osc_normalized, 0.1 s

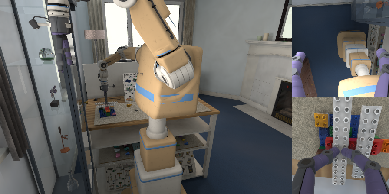R 285 -547 114, -1 0 -100, -8 100 0, 2, tips 0 -10 146, 0 9 146. L 396 183 546, 4 0 -100, 0 -100 0, 126, tips 0 75 146, 0 -74 147. Base. Camera 262 804 641, -22 -91 -35, -97 24 -1

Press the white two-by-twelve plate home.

[0.001, 0.000, -0.009, 0.000, 0.000, 0.000, 0.94, 0.000, 0.000, 0.000, 0.000, 0.000, 0.000, 0.000, 0.000, 0.000, 0.000, 0.000, 0.000, -1.00, 0.000, 0.000, 0.000, 0.000, 0.000, 0.000, 0.000, 0.000, 0.000]
